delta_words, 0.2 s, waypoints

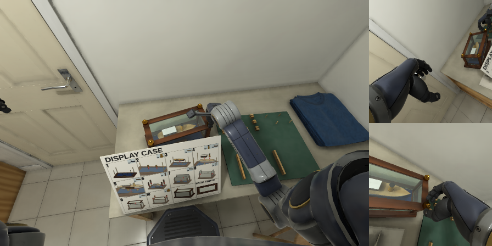R 111 592 398, 0 100 0, 5 0 100, 25, tips 15 26 125, 24 67 126, 6 67 126, -10 40 66, -22 39 60. L -457 317 209, 8 98 19, -36 21 -91, 66, tips 15 -6 125, 21 -87 125, 4 -87 125, -12 -88 122, -27 -89 109. Base. Head -9 56. Camera 1577, 0 83 55, 100 0 0

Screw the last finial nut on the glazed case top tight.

R right 0 ccw 5 open 1t500500500i500500500m500500500r500500500l500500500 L right 0 tipaway 0t500500500i500500500m500500500r500500500l500499500 B500500500
